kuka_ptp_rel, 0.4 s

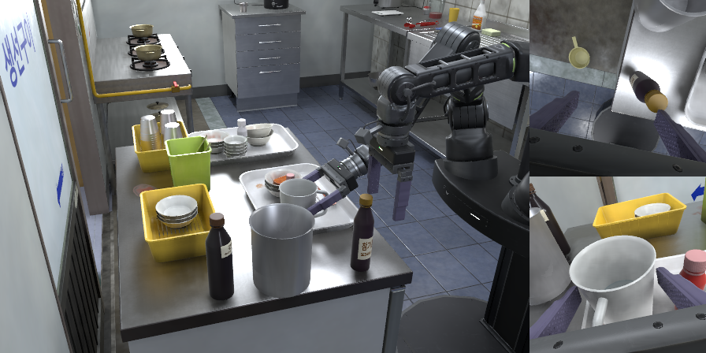R joints -56 46 -45 124 12 -37 7, 644 -68 88, 90 8 -43, 9 -100 1, 110. L joints -29 26 -27 78 -9 80 6, 549 199 217, 0 0 -100, 0 -100 0, 110. Torso joints 536. Camera 1056 1050 777, -23 -86 -46, -96 27 -1

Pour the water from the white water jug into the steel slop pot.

R: PTP_REL {A1 2.70, A2 2.16, A3 1.38, A4 -3.46, A5 -0.75, A6 0.43, A7 1.06}
